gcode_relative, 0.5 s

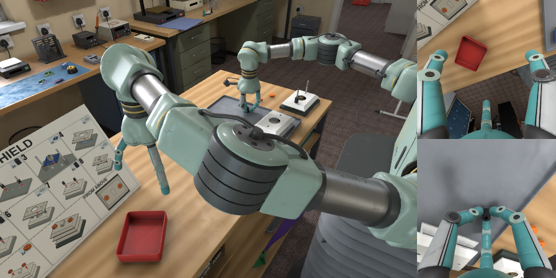R 626 -276 23, 0 0 -100, -13 -99 0, 13, tips 0 -16 147, 12 7 147, -12 7 147. L 579 329 220, 0 0 -100, 0 -100 0, 142, tips 0 82 147, 71 -41 147, -71 -41 147. Base. Camera 207 631 655, 45 -64 -62, -84 -54 -5

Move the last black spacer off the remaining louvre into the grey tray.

T1 G91 G1 X-29.2 Y-18.4 Z47.4 A0.0 B0.0 C0.0 S32.0
T1 M100 (thumb) 0.0 -8.0 -0.6
T1 M100 (index) 8.6 4.9 -0.6
T1 M100 (middle) -8.4 4.8 -0.6
T2 G91 G1 X0.3 Y0.5 Z-0.3
